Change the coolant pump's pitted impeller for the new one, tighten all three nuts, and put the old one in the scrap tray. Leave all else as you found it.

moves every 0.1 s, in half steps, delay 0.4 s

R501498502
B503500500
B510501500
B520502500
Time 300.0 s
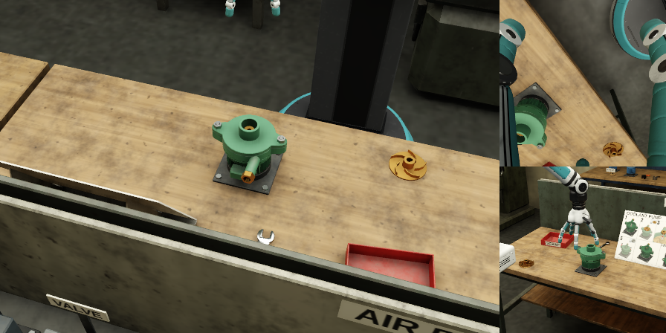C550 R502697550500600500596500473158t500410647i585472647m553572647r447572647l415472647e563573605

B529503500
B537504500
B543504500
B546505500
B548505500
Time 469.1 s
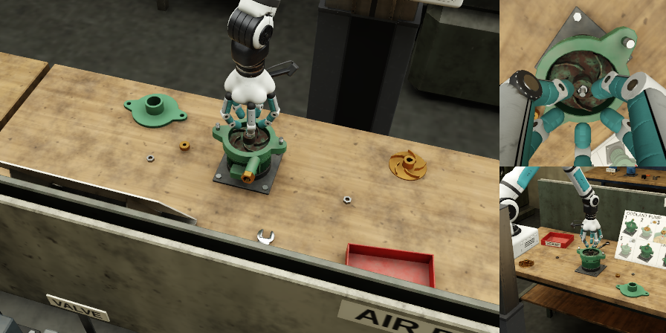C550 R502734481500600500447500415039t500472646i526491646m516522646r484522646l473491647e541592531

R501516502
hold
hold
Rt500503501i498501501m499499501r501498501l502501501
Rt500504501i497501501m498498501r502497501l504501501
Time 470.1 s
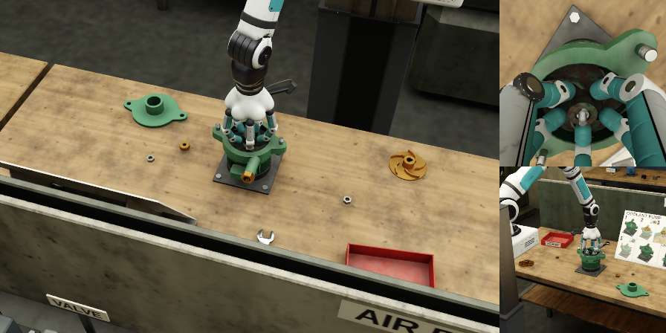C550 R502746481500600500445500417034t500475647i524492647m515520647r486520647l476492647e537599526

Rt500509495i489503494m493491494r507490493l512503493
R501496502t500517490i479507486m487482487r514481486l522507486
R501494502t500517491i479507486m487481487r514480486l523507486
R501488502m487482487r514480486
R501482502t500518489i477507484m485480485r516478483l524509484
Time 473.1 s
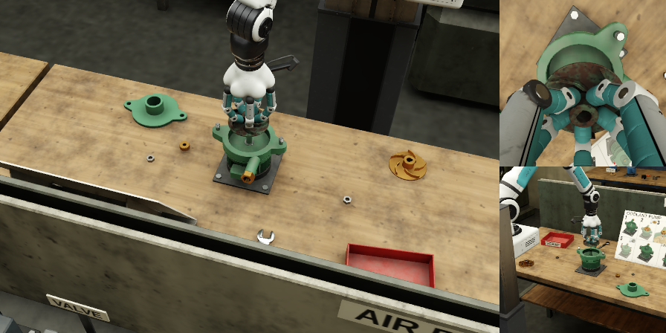C550 R501728478500600500445500417022t500482646i518495646m511516646r489516646l483495646e542589531

hold
hold
hold
hold
hold
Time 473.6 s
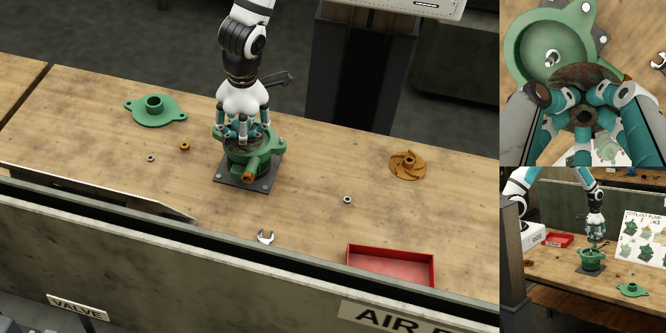C550 R498729469500600500445500417022t500482646i518495646m511516646r489516646l483495646e540589521

Rm483476482r519476480l526511482
hold
hold
hold
R514496488
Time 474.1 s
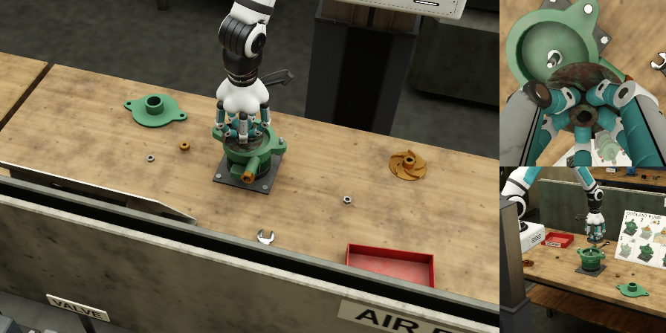C550 R498729469500600500445500417022t500482646i518495646m511516646r489516646l483495646e540589521

R529496474
R550498457
R566500444500498500500
R575498435
R577498430
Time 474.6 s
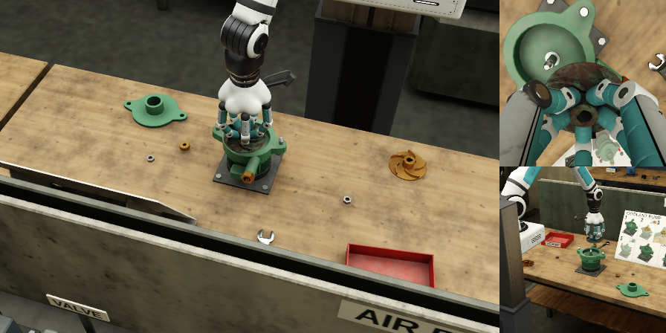C550 R500729467500600500444500417022t500483646i518494646m512516646r489516646l483495646e540589521

R578498429497498499500
R578496429i473510480m482477481r518475480
R578496432500498500500
R577496430500498500500
R576496428
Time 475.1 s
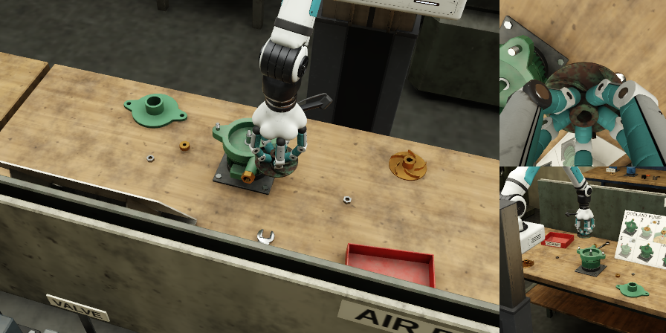C550 R518729450500600501445500416022t500483646i518494646m512516646r489516646l483495646e548591513

R576496428497498499500
R575498431
R576498433499498498500
R575496431
R574498429
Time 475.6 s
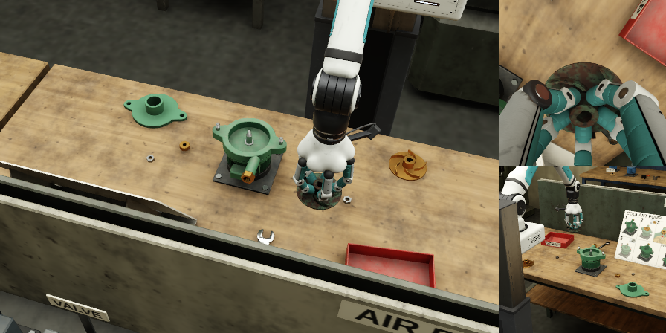C550 R539729430499600501447500415022t500483646i518495646m512516646r489516646l483495646e558597503

R574506429497498499500
R570518435
R557544449500498500500
R541570461500498500500
R521586483497498499500
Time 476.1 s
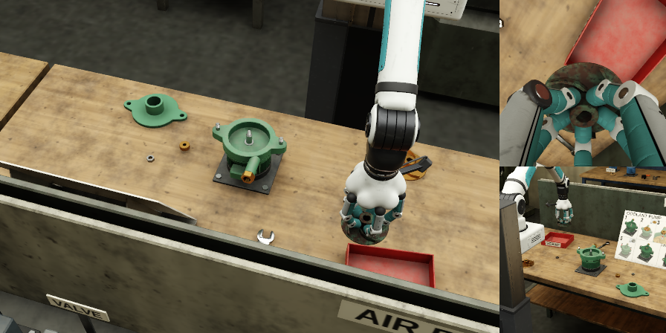C550 R560730409500600501448500415022t500483646i518495646m512516646r489516646l483495646e568607494

R504584498497498499500
R496566506
R498546505
R499522503i473510480m481476480r518475479
hold
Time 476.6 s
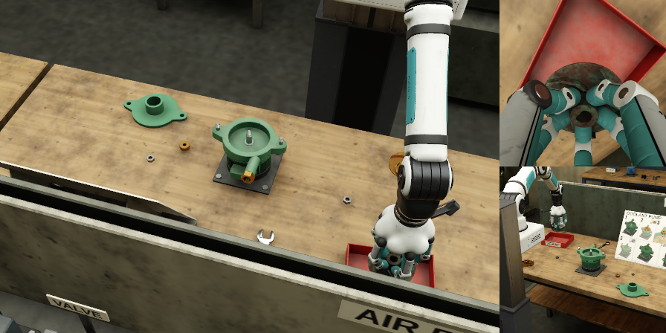C550 R572747398500600501449500414022t500483646i518495646m512516646r489516646l483495646e574626484

hold
hold
hold
hold
hold
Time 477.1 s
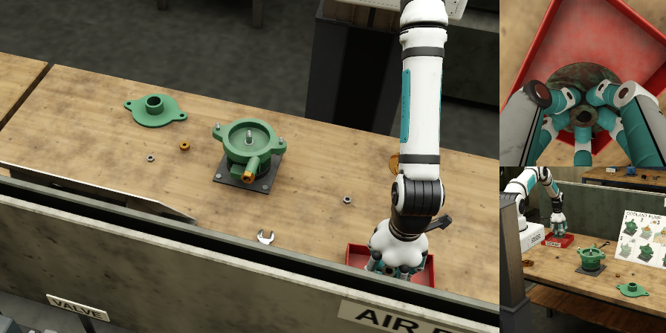C550 R572757399500600500450500414022t500483646i518495646m511517646r489516646l483495646e574634482

R497494504
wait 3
R499510503
R499524503
R500536500
R500542500
R499538503
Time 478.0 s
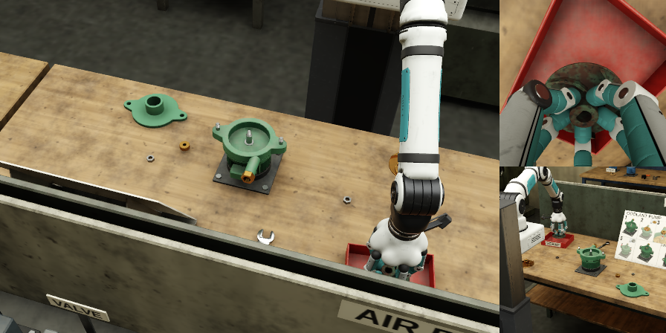C550 R572756399500600500450500414022t500483646i518495646m511517646r489516646l483495646e574634482

R498524501t500519489i473511480r519475479l525511483
R498508501
hold
hold
hold
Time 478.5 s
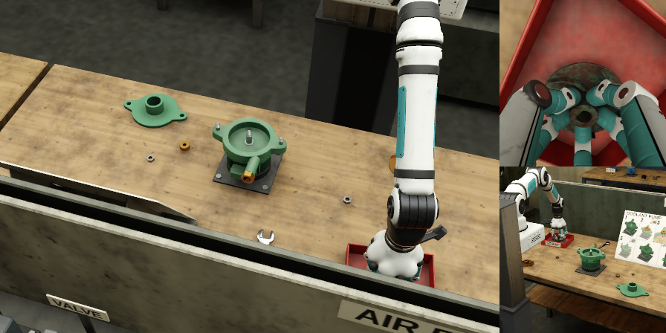C550 R572767398500600500450500414022t500483646i518495646m511517646r489516646l483495646e574642480

R499500503t500514492i479508486m486481486r515481486l520509488
Rt500505498i492503496m495493496r505493496l507503497
Rt500499500i501500500m500500501r500500501l500500499
Rm500501500r500501500l500500499
Rt500500499r500500499l500500499
Rt500500499i500500499m500500499r500500499l499500500
Rt500497500i502499500m501502499r499502499l498500500
Rt500492500i507498500m504505499r496505499l493498500
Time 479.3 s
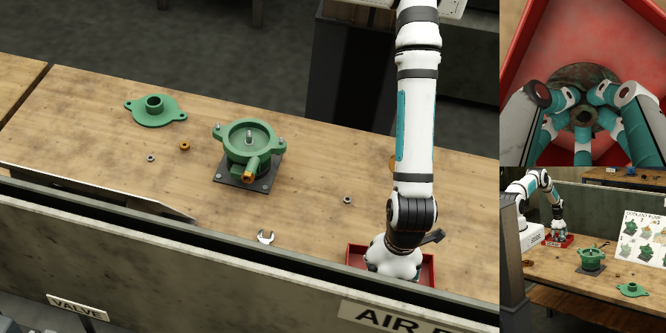C550 R572768398500600500450500414025t500482647i519495646m512518647r488517647l481495647e574644480

Rt500492500i507497500m505506500r496506500l493497500
Rt500495500i504498500m503503500r497503500l495498500
Rt500496501m502502501r498502501l497498501
R500496504r498501501l498498501
R500494504l498498501
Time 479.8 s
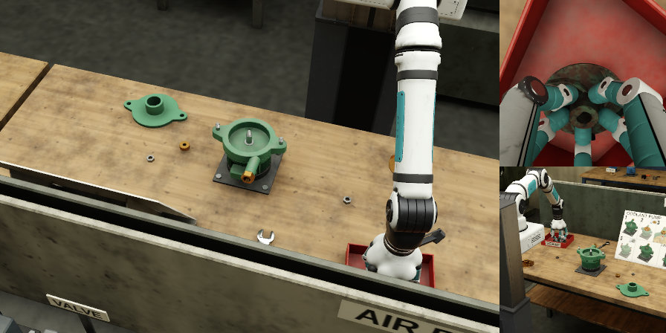C550 R572768398500600500450500414032t500477646i522494646m514520646r486520646l478494646e574644480

R499486503t500497501m501501501r498501501
R499478503t500498501m499500500
R499470503t500500501m499499500r500499500
R499466503t500501500r501499500l501500500
R497460504500498500500
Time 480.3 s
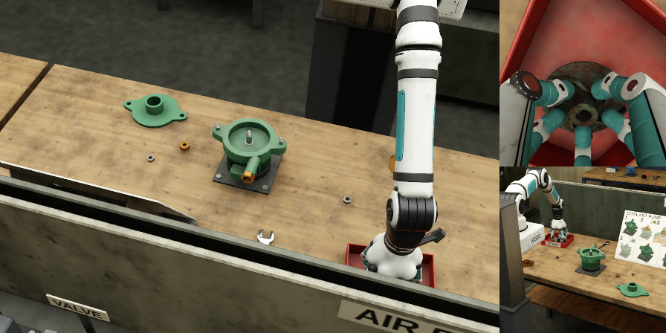C550 R572768398500600500450500413040t500473646i526492646m517523646r484523646l474492647e574643480

R500456509t500501499
R510462542
R521472577
R527482598
R531492605
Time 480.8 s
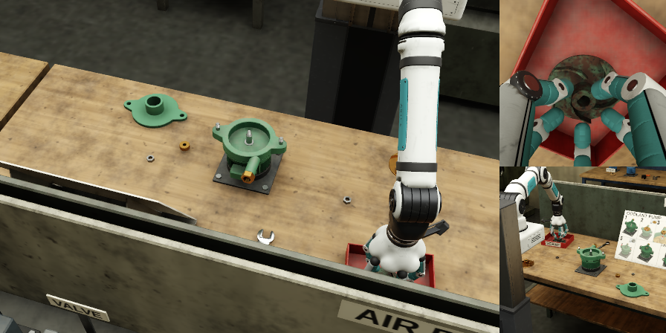C550 R572760398500600500450500413040t500472647i526492646m516523646r484522647l474491647e574637481

R532496607
R532498607
R531498605502498499500
R532498607
R532498607
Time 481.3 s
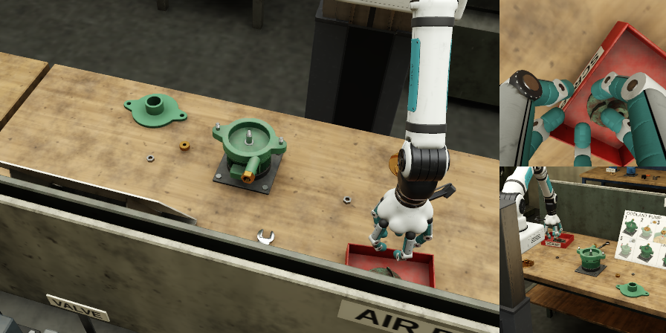C550 R578754418500600499451499413039t500472646i526492646m516523646r484522647l474491647e577617488

R531498610
R531498610
R531498610
R529500606
R525500599500498500500
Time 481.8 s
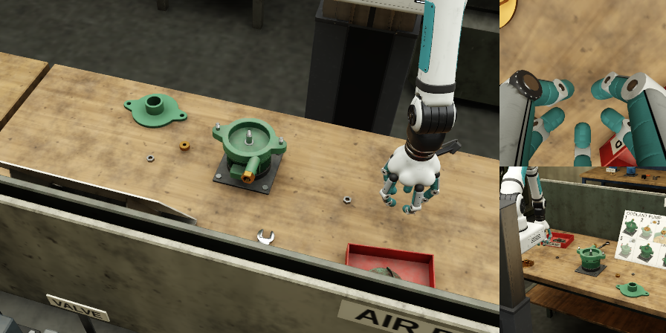C550 R587754446500600500451500413039t500472646i526492646m516523646r484522647l474491647e583603497

R520508575
R513514547
R505510522
R499502507
hold
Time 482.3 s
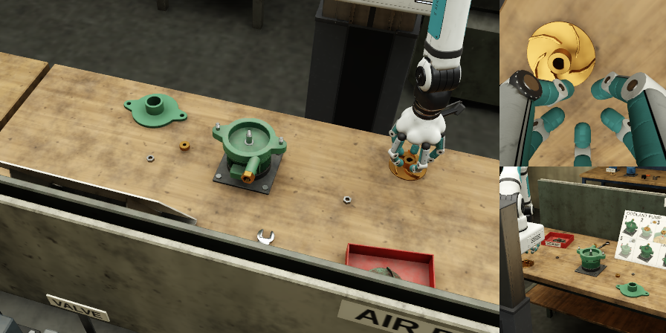C550 R596755475500600500452499412039t500472646i526492646m516523646r484522647l474491647e590594504

hold
R503510505
R509524509500502500500
R509538509
R505546506500502500500
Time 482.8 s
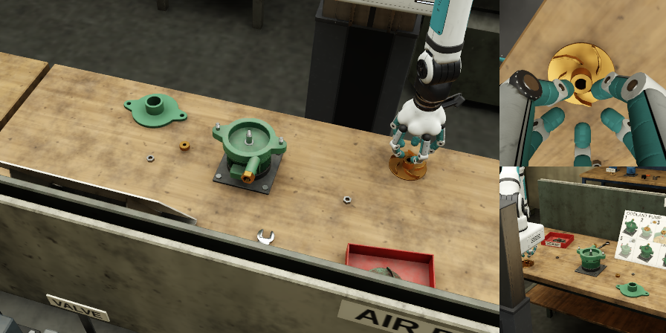C550 R598757481500600500452500412039t500472646i526492646m516522646r484522647l474491647e592595504

R500540504
R497528504
R497514504
hold
Rt500499501i501500501r499501500l499500500
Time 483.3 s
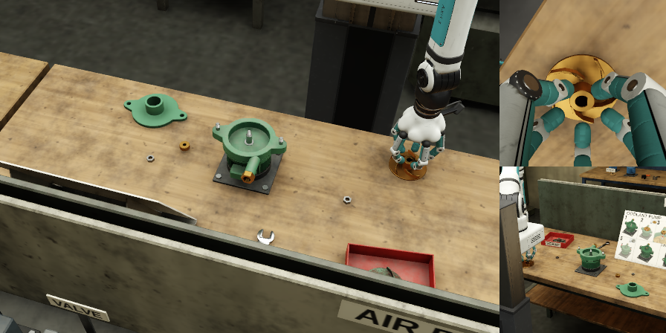C550 R599765482499600500451500413039t500472646i526492646m516523646r484522647l474491647e595602499

hold
Rt500500501i500500501m499500501r500499500l501500500
Rt500503501i497501501m498497501r502496501l504501501
Rt500504500i496502500m497497500r502496500l504501500
Rt500505500i496502500m497496500r503496500l505501500
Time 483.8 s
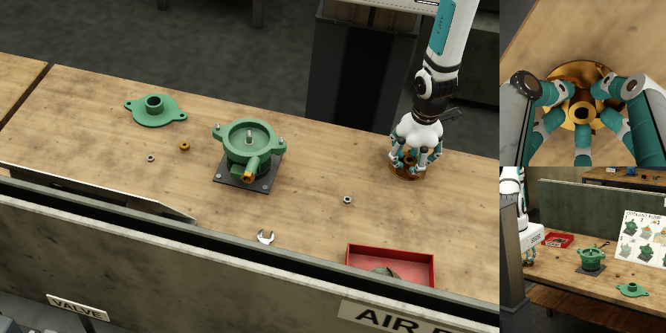C550 R599768482500600500451500413037t500473646i525492646m516521646r485522646l475492646e595605497

Rt500506500i495502500m497496500r503495500l505502500
Rt500505500i496501500m497496500r503496500l505502500
Rt500500499i498501500m498498500r501499500l503501500
Rt500508495i489503494m493491494r507490493l511503494
R499498503t500516491i479507487m487482486r513481486l521507486
